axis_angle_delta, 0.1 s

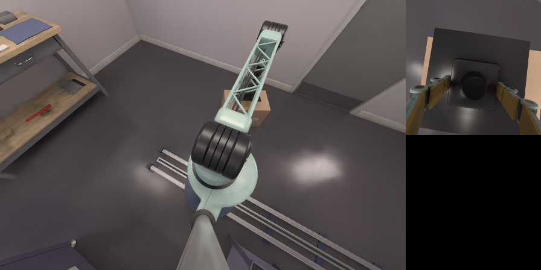R 97 -1010 501, 8 -12 -99, -90 -45 -2, 115. Base. Camera 9 154 1564, 21 -40 -89, -88 -47 0

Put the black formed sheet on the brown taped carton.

position: -1.3 -0.7 -5.4; rotation: -0.98 0.13 -0.14 1.5; gripper: 9.6
base: 0.0 0.0 0.0
